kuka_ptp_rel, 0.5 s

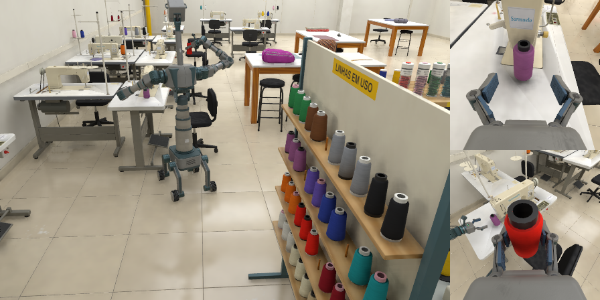R joints 108 72 -55 121 88 -70 31, 481 -262 521, 82 39 -43, 42 -91 0, 48. L joints 46 52 -56 119 13 -49 56, 588 179 130, 86 -27 -43, -30 -95 0, 96. Torso joints 301. Base. Camera -2978 1070 1119, 81 -41 -43, -45 -89 1

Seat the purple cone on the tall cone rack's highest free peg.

R: PTP_REL {A1 0.15, A2 -0.11, A3 0.06, A4 -0.13, A5 0.06, A6 -0.16, A7 -0.02}
R: GRIP(38.9)
L: PTP_REL {A1 0.48, A2 -0.31, A3 -1.37, A4 -1.26, A5 -1.25, A6 0.80, A7 1.26}
SET_torso({t1 -1.0})
